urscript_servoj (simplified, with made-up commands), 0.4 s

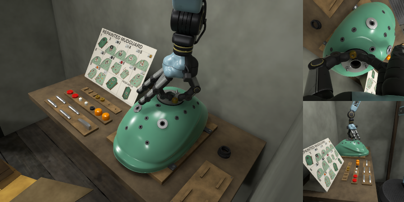R joints 32 58 23 103 -43 29 -115, 687 -160 209, 0 0 -100, -70 71 0, 19, tips 0 -22 158, 30 119 162, 0 20 160, -30 125 157. Torso joints 763. Base. Camera 148 -490 626, 64 52 -57, 66 -74 7
servoj([0.5515, 1.0061, 0.3939, 1.7946, -0.7471, 0.5000, -2.0017])
rq_move(223)
set_thumb([0.000, -0.022, 0.158])
set_index([0.030, 0.119, 0.162])
set_middle([0.000, 0.020, 0.160])
set_ring([-0.030, 0.125, 0.157])
set_torso([0.763])
set_base([0.000, 0.000, 0.0000])

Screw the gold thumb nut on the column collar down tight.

servoj([0.6292, 1.0336, 0.4965, 1.8008, -0.9015, 0.5507, -2.4256])
rq_move(238)
set_thumb([0.000, -0.017, 0.158])
set_index([0.030, 0.124, 0.156])
set_middle([0.000, 0.015, 0.160])
set_ring([-0.030, 0.124, 0.157])
set_base([0.000, 0.000, -0.0001])
